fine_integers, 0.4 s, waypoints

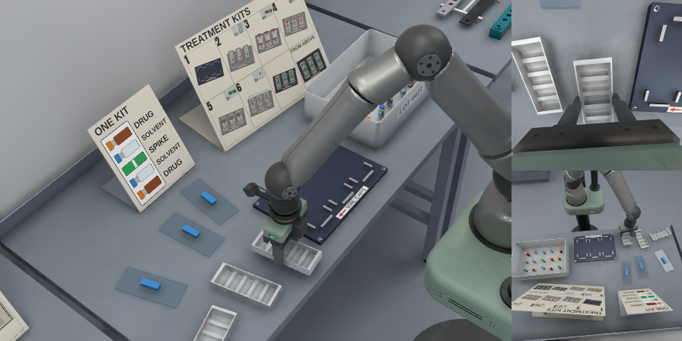R 390 342 45, 1 0 -100, 16 -99 0, 57. Camera -238 1083 1312, 48 -50 -72, -77 -64 -6
39012,34197,4467,31283,2545,109,5694

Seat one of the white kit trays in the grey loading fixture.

42126,20142,7222,31347,1539,-10,5089
